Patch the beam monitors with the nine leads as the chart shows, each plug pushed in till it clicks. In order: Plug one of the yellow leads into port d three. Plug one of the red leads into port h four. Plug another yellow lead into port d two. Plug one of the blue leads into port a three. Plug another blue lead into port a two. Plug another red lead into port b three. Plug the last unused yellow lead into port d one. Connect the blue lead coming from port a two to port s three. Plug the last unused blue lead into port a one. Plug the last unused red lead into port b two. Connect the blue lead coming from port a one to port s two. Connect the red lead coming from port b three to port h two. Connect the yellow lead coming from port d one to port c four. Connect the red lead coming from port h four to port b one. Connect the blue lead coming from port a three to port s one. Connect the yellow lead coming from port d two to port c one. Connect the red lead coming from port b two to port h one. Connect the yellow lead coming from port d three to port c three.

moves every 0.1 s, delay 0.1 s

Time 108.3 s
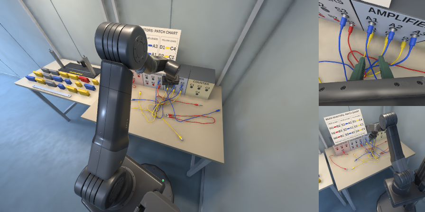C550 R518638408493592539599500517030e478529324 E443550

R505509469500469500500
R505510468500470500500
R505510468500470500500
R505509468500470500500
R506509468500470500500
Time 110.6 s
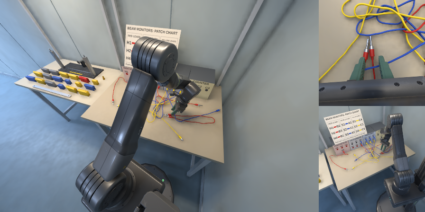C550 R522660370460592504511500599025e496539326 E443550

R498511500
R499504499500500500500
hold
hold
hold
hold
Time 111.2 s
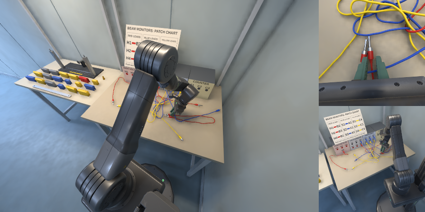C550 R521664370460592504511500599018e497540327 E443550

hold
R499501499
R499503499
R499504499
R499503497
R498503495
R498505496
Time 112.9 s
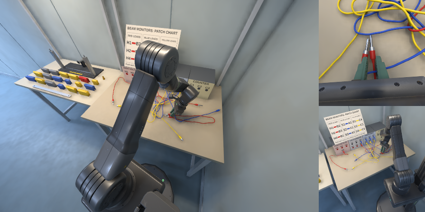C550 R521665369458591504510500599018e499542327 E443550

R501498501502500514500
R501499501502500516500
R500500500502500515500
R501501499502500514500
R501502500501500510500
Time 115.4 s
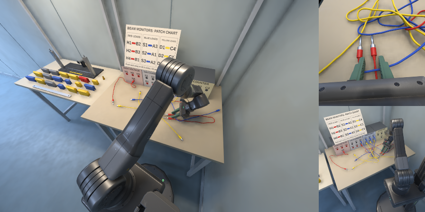C550 R523666368431572507510500599030e512554328 E443550

R498500500500500499492
R496500500500500496500
R494499501499500492500
R492499502499499489500
R492500502499499488500
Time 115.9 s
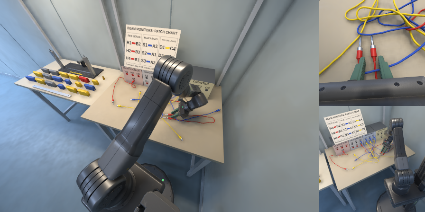C550 R521667369437577507510500599022e507550328 E443550

R492501502499499488500
R492501502499499489500
R493500501499499491500
R496500500499499493478
R498500500
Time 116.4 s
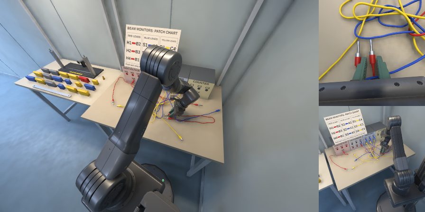C550 R518667370453588504508500600022e499543328 E443550

R498500500500500499500
hold
R499498500
R502492500
R505482501500501500500
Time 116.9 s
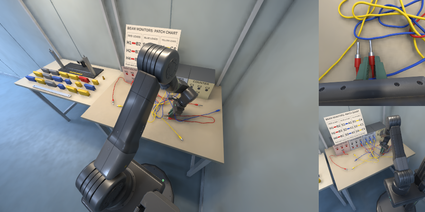C550 R518667370455589504508500600012e498542328 E443550

R501469508500506500500
R495460516500511500500
R485463523500518500500
R476471527500525500500
R469479527500528500500
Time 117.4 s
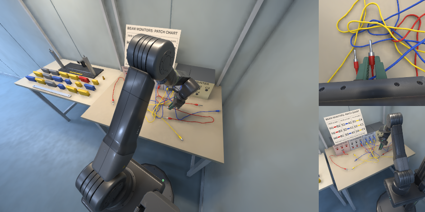C550 R515650378457589514530500595012e490532322 E443550

R467484525500529500500
R466489524501529500500
R465492523501529500500
R465494524500529500500
R466496526500529500500
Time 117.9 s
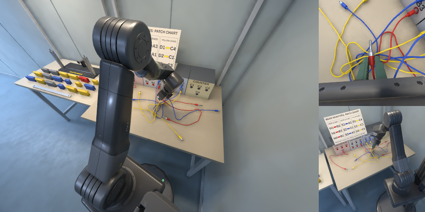C550 R497643392470589534575500566012e474524318 E443550

R469497529501528500500
R474497532501528500500
R480498536500529500500
R484499539500529500500
R488500540501529500500
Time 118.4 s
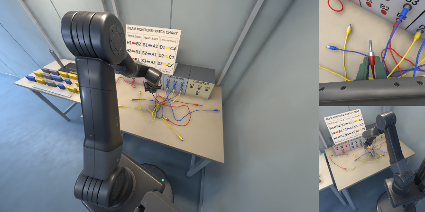C550 R483642410492589544598500517012e460525324 E443550

R493504540501529500500
R497513539501526500500
R500523535501522500500
R502529524501514500500
R503530513501506500500
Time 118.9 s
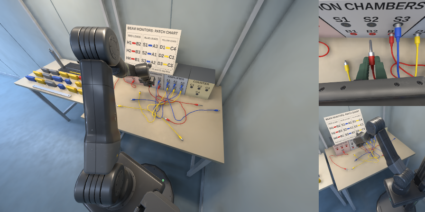C550 R480650431513589544596500471012e454538339 E443550

R503524505500502500500
R502516501
R501507500
hold
hold
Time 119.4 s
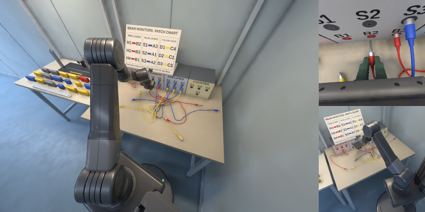C550 R481659433514589543595500468012e455543344 E443550

hold
hold
R501499498
R502499498
hold
hold
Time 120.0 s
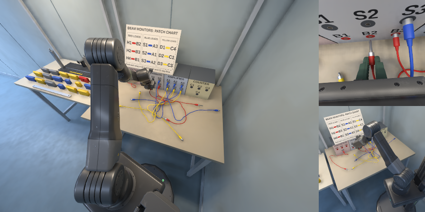C550 R482659433514589543595500468012e455543344 E443550

hold
hold
hold
R501499501501501500500
R501499503
R502499504
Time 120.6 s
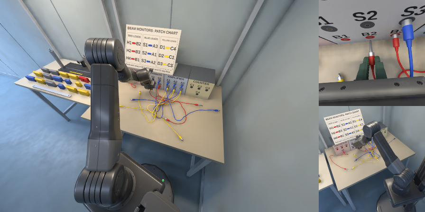C550 R482659434515589544595500468012e455544344 E443550

R502499504
R502499504
R501499504
R502499504
R502499504
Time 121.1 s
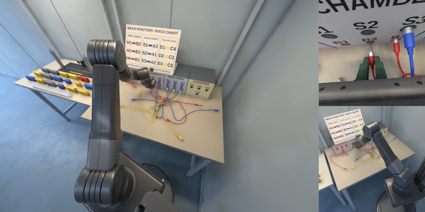C550 R483659437515589544595500468012e455545345 E443550

R502499504
R502499505
R502499506
R503499506
R502499506
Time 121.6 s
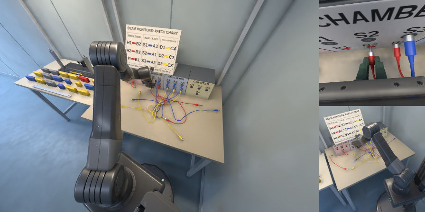C550 R484659439515589543595500468012e456547347 E443550

R503499507
R503499508
R504499510
R504499511502500499500
R503499508
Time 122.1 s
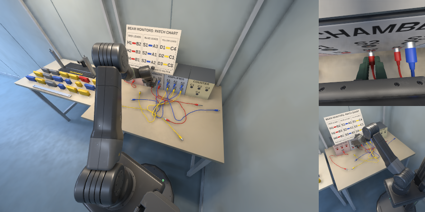C550 R485659442514589542595500468012e456549348 E443550

R503499507
hold
hold
R501499502
R500499499501500500518
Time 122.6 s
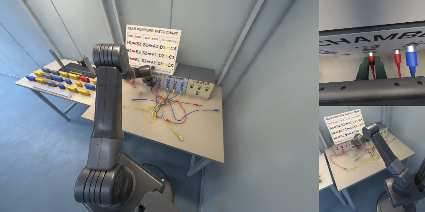C550 R485659443514589542595500468012e457549349 E443550

hold
R500499499
hold
hold
hold
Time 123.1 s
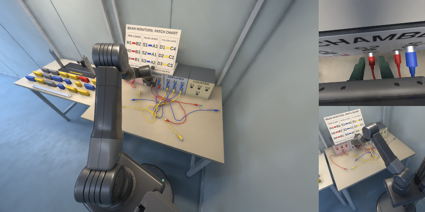C550 R485659442514589543595500468030e456549348 E443550

R500498498
R499491494
R498482489
R501469483500501500500
R509460477500503500500
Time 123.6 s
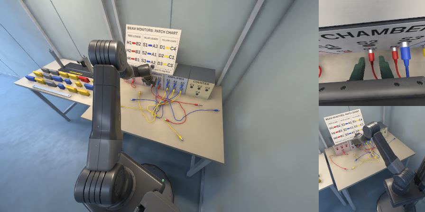C550 R485652438515589543595500467030e456542343 E443550

R524458475500507500500
R538464474499510500500
R547473475499514500500
R551481475499516501500
R554487475499517501500
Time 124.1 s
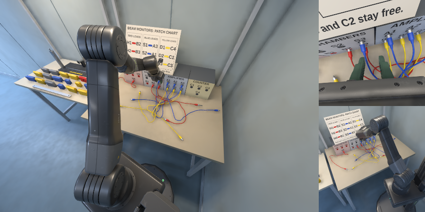C550 R505635425522590538586501448030e463531331 E443550

R555491475499517500500
R555494474499517500500
R555495474499517501500
R555497474499517501500
R554499474499517500500
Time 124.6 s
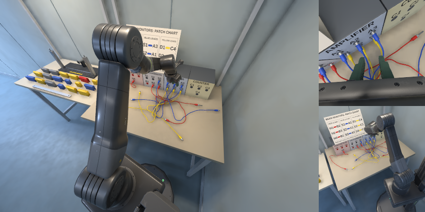C550 R536632411531591528565501424030e476531327 E443550

R554501474499517500500
R554502474499517501500
R554503474499517501500
R553505474499517501500
R553508474500517500500
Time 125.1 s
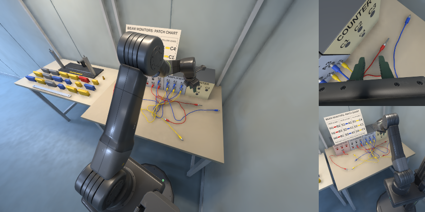C550 R566633397536592515537500407030e490537327 E443550

R552511474500517500500
R551515475499517501500
R549519476499516501500
R545525479500515500500
R539529482500512500500
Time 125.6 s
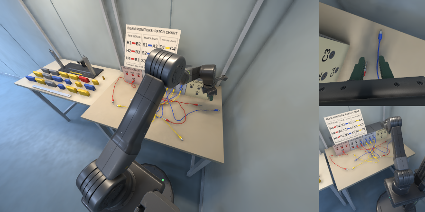C550 R594643384537593503507500400030e507550329 E443550

R530530487500508500500
R520527492500504500500
R511520496500502499500
R506513498
hold
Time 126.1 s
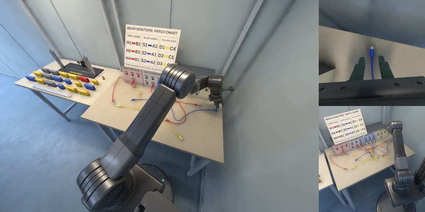C550 R604657380537593499498500400030e516562331 E443550

hold
R498499500
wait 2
R499499499
hold
R498498500
hold
